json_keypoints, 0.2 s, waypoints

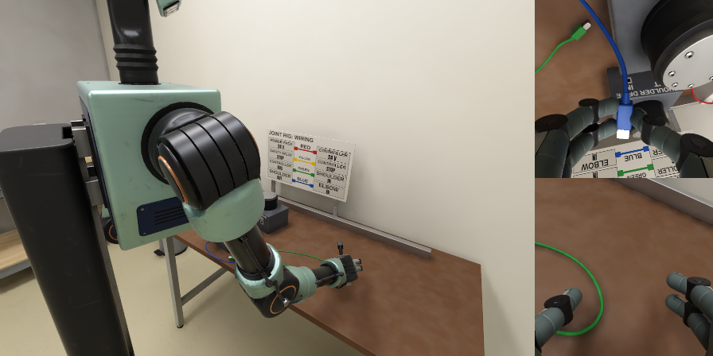R 643 -78 54, 66 45 -60, 68 -69 25, 80, tips 0 -49 146, 12 48 147, -12 48 146. L 443 293 192, 61 22 -76, -10 97 20, 9, tips 0 14 145, 12 -12 146, -12 -12 146. Base. Camera -53 -521 717, 56 74 -38, 81 -59 2
{"right": {"points": [563.2, -131.3, 125.8, 608.5, -43.2, 41.5, 677.2, -112.0, 66.3], "thumb": [0.0, -49.2, 145.5], "index": [11.5, 48.4, 146.5], "middle": [-11.5, 48.3, 146.5]}, "left": {"points": [369.2, 266.5, 282.9, 441.2, 306.8, 194.7, 444.1, 279.0, 188.9], "thumb": [0.0, 13.6, 145.4], "index": [11.5, -11.9, 145.6], "middle": [-11.5, -12.2, 145.6]}, "base": [0.0, 0.0, 0.000]}

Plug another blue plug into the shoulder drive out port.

{"right": {"points": [565.3, -132.1, 116.7, 610.5, -43.1, 33.5, 679.1, -111.9, 57.2], "thumb": [0.0, -49.3, 144.9], "index": [11.5, 48.3, 146.6]}, "left": {"points": [369.2, 266.3, 283.0, 441.7, 302.4, 193.9, 443.7, 282.9, 189.8], "thumb": [0.0, -11.5, 132.3], "index": [11.5, 10.9, 133.8], "middle": [-11.5, 10.6, 133.7]}}
